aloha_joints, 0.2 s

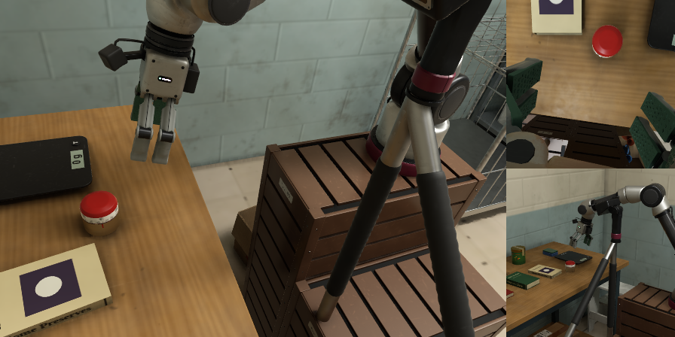R joints -103 25 87 -1 53 22, 185 565 195, -5 25 -97, 99 -14 -9, 104. Camera -320 630 572, 68 -34 -65, -36 -93 11
[-1.799, 0.441, 1.512, -0.012, 0.930, 0.383, 0.93]

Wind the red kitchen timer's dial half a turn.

[-1.766, 0.469, 1.555, 0.017, 0.831, 0.191, 0.90]
